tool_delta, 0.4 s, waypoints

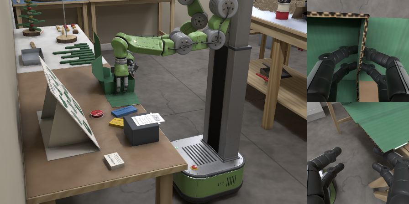R -176 771 2030, -12 57 -81, -99 0 15, 60, tips 19 -39 147, 18 38 147, -18 38 147, -18 -37 147. L -163 719 1664, -5 100 0, 30 1 -95, 0, tips 18 8 143, 18 -4 143, -18 -6 143, -18 7 143. Base. Camera 1574, 0 42 91, 100 -1 0

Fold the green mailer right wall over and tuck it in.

R505501497500500494501t500500500i500500500m500500500r500500500 L502500509500501500500t500478487i499532477m499534476r499466476 B500500500
